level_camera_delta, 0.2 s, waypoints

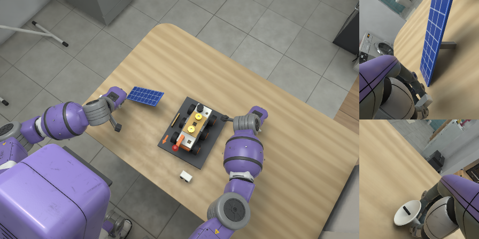R 291 1036 359, 14 98 -10, 58 0 82, 5, tips 15 37 123, 23 58 125, 6 57 124, -10 43 55. L -243 1006 430, -25 96 14, -50 0 -87, 7, tips 15 -35 123, 24 -57 125, 6 -57 125, -10 -42 56. Base. Camera 1058, 0 94 34, 100 0 0

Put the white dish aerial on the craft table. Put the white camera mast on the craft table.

R500500500500500500502t500499500i500501500m500501500r500499501 L499524500503500505493t502488495i499507498m500507497r500500500 B500500500
